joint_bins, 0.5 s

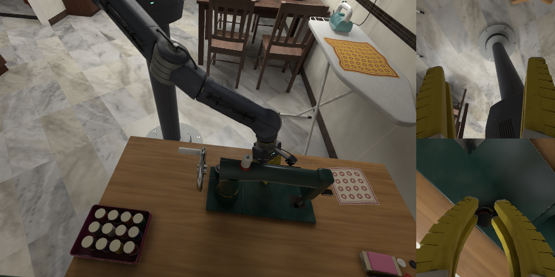R joints 72 11 -100 36 -125 62 -146, 842 -191 46, 36 -9 -93, -25 -97 0, 22. L joints 110 10 -78 117 -103 115 -136, 362 -49 493, 0 0 -100, -47 -88 0, 110. Camera 878 -619 698, -39 49 -78, 75 66 5

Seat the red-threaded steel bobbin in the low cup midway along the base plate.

125 125 129 122 129 125 126 87 128 128 128 128 128 128 128 255
